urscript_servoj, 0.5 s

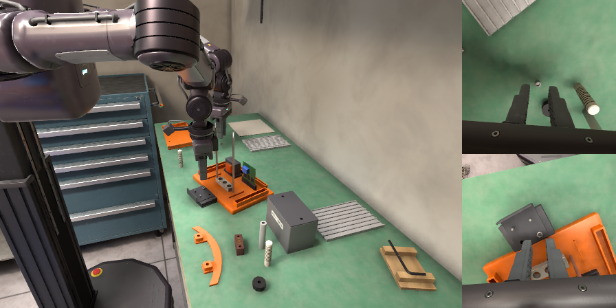R joints 96 24 -115 106 -67 -1 169, 411 -75 894, -1 -1 -100, -4 100 -1, 17. L joints 98 40 -124 89 -61 7 -71, 512 246 877, 0 0 -100, -50 -87 0, 24. Torso joints 772. Base. Camera 373 -787 1329, 15 87 -46, 99 -17 0
servoj([1.6791, 0.4153, -2.0156, 1.8585, -1.1653, -0.0124, 2.9487]) # right
rq_move(215) # right
servoj([1.7183, 0.6957, -2.1705, 1.5588, -1.0663, 0.1149, -1.2342]) # left
rq_move(200) # left
set_torso([0.772])
set_base([0.000, 0.000, 0.0000])

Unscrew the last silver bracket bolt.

servoj([1.5628, 0.4097, -2.0212, 1.7907, -1.1265, -0.1058, 2.8897]) # right
rq_move(255) # right
servoj([1.7357, 0.7063, -2.1591, 1.5744, -1.0914, 0.1213, -1.2326]) # left
set_torso([0.771])
set_base([0.000, 0.000, -0.0003])
